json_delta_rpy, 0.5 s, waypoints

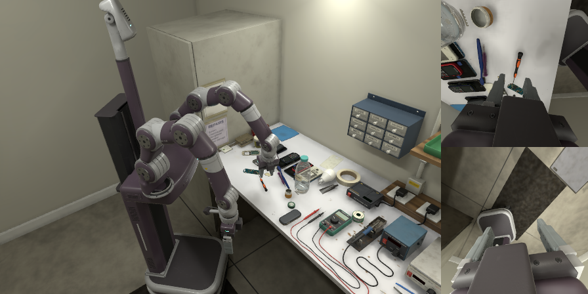R 367 -272 84, 0 0 -100, 0 -100 0, 94. L 469 127 97, -9 24 -97, -92 -39 -1, 41. Camera 563 -998 1030, -22 80 -56, 97 20 -9

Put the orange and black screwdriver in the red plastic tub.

{"right": {"position": {"x": -0.4, "y": -0.3, "z": -43.1}}, "left": {"position": {"x": -0.4, "y": -0.3, "z": -43.5}}}
